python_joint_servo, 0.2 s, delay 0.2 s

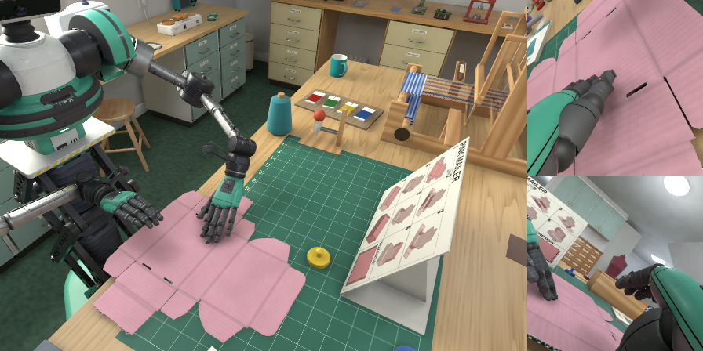R joints 30 39 -88 122 -60 -85 96, 393 -45 936, 78 1 -63, 63 0 78, 96, tips 15 -14 122, 21 106 124, 4 106 125, -13 107 122, -28 104 102. L joints 46 39 -53 83 86 -64 -55, 497 125 869, 1 -2 -100, -18 98 -2, 31, tips 55 -104 74, 26 -144 97, 4 -155 99, -17 -145 97, -40 -121 88. Torso joints 329. Base. Camera 949 -414 1615, -39 66 -64, 85 53 3
right.servo_j([0.518, 0.684, -1.537, 2.133, -1.053, -1.484, 1.669])
right.gripper.move(0.096)
right.move_thumb(0.015, -0.014, 0.122)
right.move_index(0.021, 0.106, 0.124)
right.move_middle(0.004, 0.106, 0.125)
right.move_ring(-0.013, 0.107, 0.122)
right.move_little(-0.028, 0.104, 0.102)
left.servo_j([0.806, 0.685, -0.932, 1.442, 1.500, -1.113, -0.964])
left.gripper.move(0.031)
left.move_thumb(0.055, -0.104, 0.074)
left.move_index(0.026, -0.144, 0.097)
left.move_middle(0.004, -0.155, 0.099)
left.move_ring(-0.017, -0.145, 0.097)
left.move_little(-0.040, -0.121, 0.088)
torso.move(0.329)
base.move(0.000, 0.000, 0.000)

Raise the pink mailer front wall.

right.servo_j([0.548, 0.694, -1.467, 2.203, -0.889, -1.466, 1.572])
right.gripper.move(0.091)
right.move_thumb(0.016, -0.011, 0.123)
left.servo_j([0.813, 0.677, -0.944, 1.433, 1.484, -1.123, -0.957])
left.gripper.move(0.029)
left.move_index(0.028, -0.147, 0.090)
left.move_middle(0.005, -0.150, 0.105)
left.move_little(-0.040, -0.123, 0.085)
